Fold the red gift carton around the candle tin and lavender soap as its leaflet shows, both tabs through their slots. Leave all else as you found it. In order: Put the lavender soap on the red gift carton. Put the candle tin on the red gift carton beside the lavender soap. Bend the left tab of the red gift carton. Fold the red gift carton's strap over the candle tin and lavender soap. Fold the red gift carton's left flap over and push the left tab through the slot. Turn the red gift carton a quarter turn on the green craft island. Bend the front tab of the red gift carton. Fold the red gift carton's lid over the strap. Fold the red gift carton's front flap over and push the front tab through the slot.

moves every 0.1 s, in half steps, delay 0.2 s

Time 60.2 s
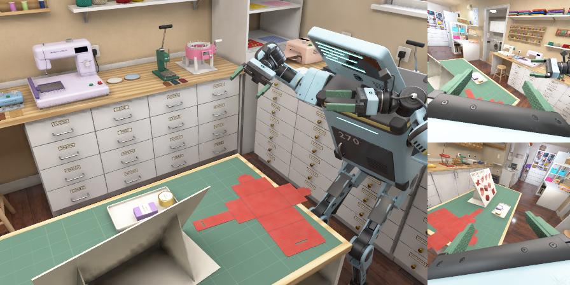C531 R526620553438529427424458549110e563631665 L580603485404509528528508596110e672642419

hold
B500499501
B501496504
B503492509
B504487514
B505483518
B506479522
B507476526
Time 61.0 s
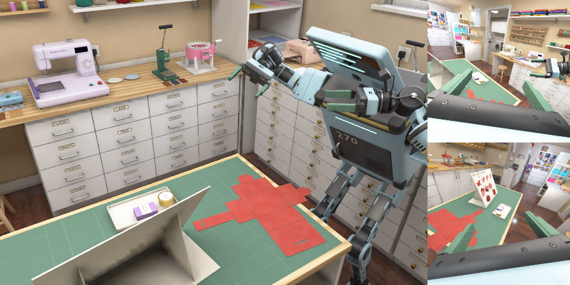C531 R523620551439529426422458547110e558631665 L579603485404508525526508596110e673642422

B508473529
B509471532
B509468535
B510466537
B511465538
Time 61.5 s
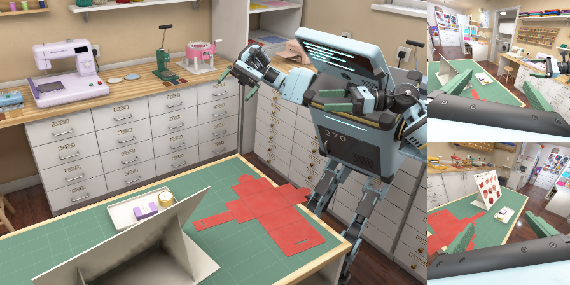C531 R513620545447529420418458539110e536631661 L576603485402508515516508598110e675642431

B511464540
B512463541
B512463540
B511463540
B511464539
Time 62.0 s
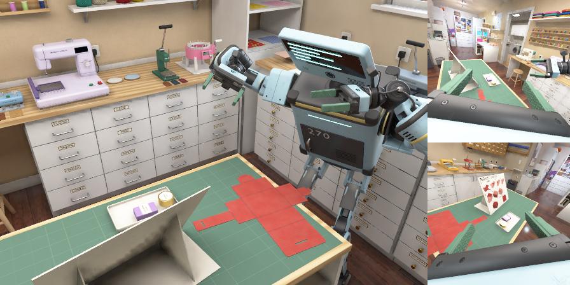C531 R501620534460529413413458526110e506631652 L571603483400508500501508600110e678642445

B511466537
B510468535
B509469534
B508472531
B507475527
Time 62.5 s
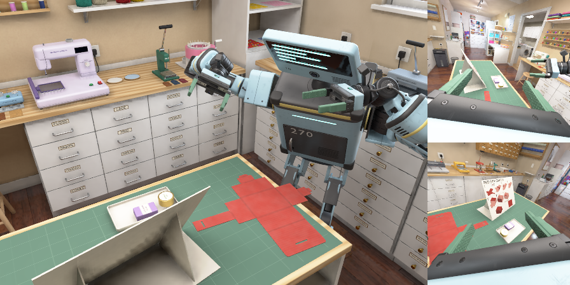C531 R489620520473529408410458513110e477631638 L567603481401509486487508599110e678642459

B506478523
B505482520
B505486516
B503489512
B502493507
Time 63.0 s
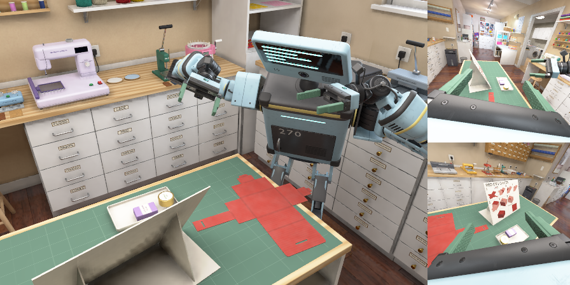C531 R483620511482529406409458504110e459631627 L564603479403509476477508597110e677642468

hold
hold
hold
hold
hold
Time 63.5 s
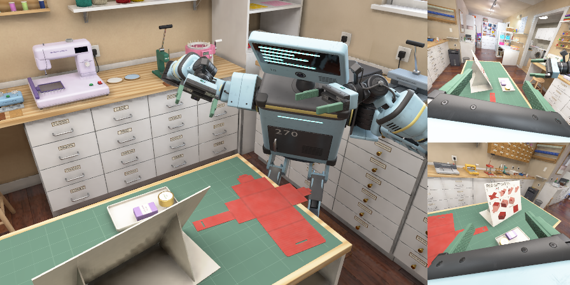C531 R482620508485529405409458502110e455631624 L563603479404509474474508596110e676642470

hold
R498500500500500498500
R490502499499502496500
R479504497499506492500
R471504496500510488500e500502500
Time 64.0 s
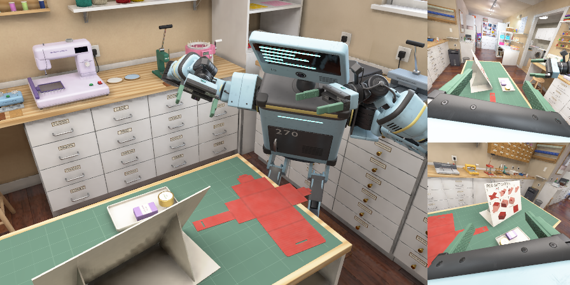C531 R482620508485529405409458502110e455632623 L563603479404508474474508596110e676642470

R465508495500512484500e498508502
R457512494499514480500e493524495
R450518491501516476500e490530487
R446524489502516471500e490532483
R443530486502518469500e489536479
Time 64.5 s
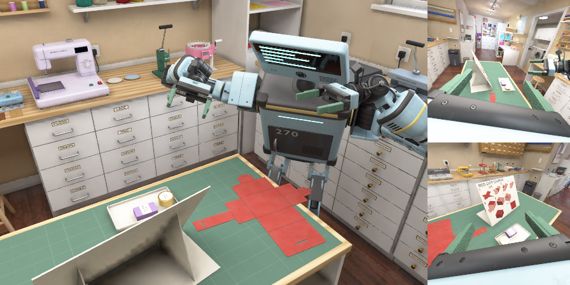C531 R473622507480530407405471511110e454637622 L564603479404508474474508596110e676642470

R445536483503520467500e490538475
R447546479505520467500e487538467
R452550472507520467500e489536461 Le502498500
R459556467509520466500e488534455
R465560465509520466500e491530451
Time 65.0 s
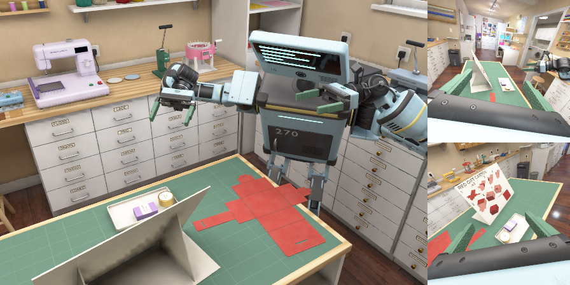C531 R458631503475540412404499527110e451646616 L563603479404508474474508596110e676642470

R472562459512520468500e492528443
R480562456516518470500e493520438
R490562455516518473500e497514432
R496560454517518479500e499506434
R502556453520520483500e501498431
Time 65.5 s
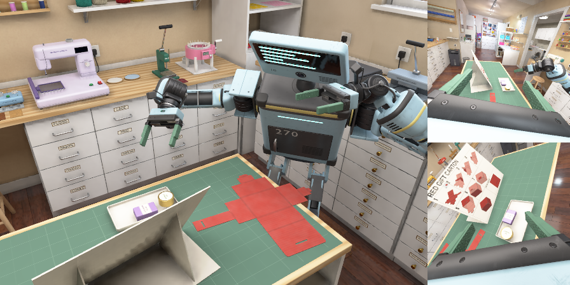C531 R449648492475557422414524545110e449654601 L563603479404509474474508596110e676642470

R504548455520520487500e502492431
R506542459519518491500e505486435
R507534463520520495500e508482438
R505526467518520499500e511476436
R504520471516520502500e512474444
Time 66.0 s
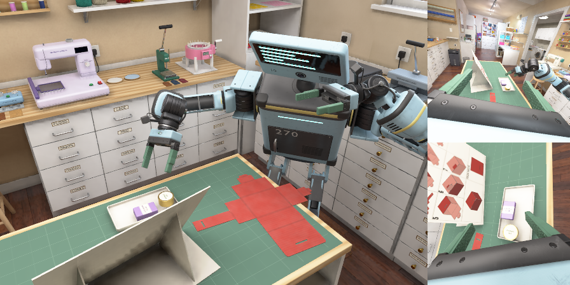C531 R449663480472574439428526564110e449653582 L563603479404509474474508596110e676642470

R501512476515520506500e513470450
R497504480513520508500e514468456
R496498484512518511500e515470460
R494494489510518511500e515470464
R493492491508518511500e514468470
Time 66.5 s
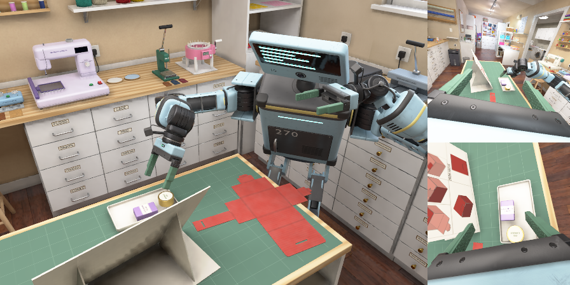C531 R449668472459581457442513580110e453646567 L563603479404509474474508596110e676642470

R491486493506514511500e513470476
R492490497505512509500e511482478
R494488497503510508500e510482486
R494492499503508506500e507486491
R498494500501504504500e503492495
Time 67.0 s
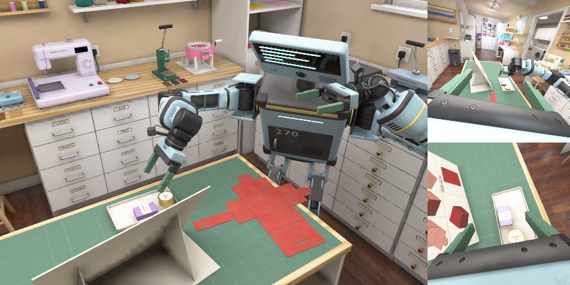C531 R447665470446579470454502589110e457638559 L563603479404508474474508596110e676642470

hold
hold
hold
hold
R498514502
R499534504500500500462
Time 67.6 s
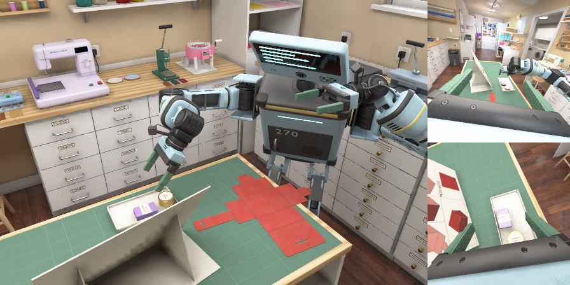C531 R446663470442577473457500590110e457636558 L563603479404509474474508596110e676642470

R499558508
R499574510502502498500
R499564508
R499544506
R499522504
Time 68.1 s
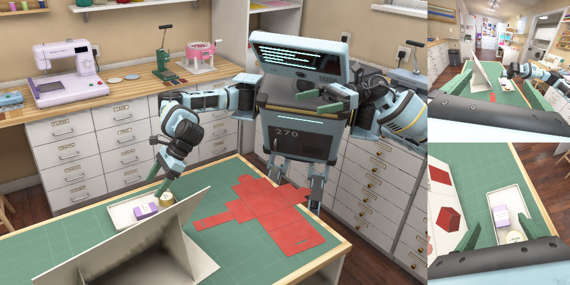C531 R446675472443577473458500591074e456641559 L563603479404509474474508596110e676642470

R500506502
hold
hold
R494508497500500500494
R485518492500498500500
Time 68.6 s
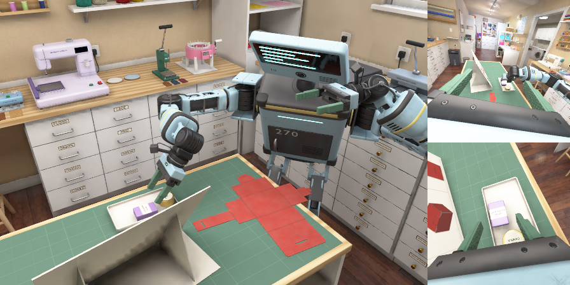C531 R446681473443578474458500591072e455644560 L563603479404509474474508596110e676642470

R476532487500496500500
R468540484
R470544484498498500500e501512496
R478540487
R487528494
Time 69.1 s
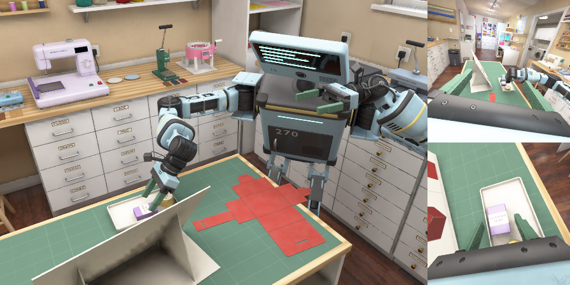C531 R440689470443578473456500590066e455647560 L563603479404509474474508596110e676642470

R492518497500498500500
R496510499
hold
hold
R498510500502500502494
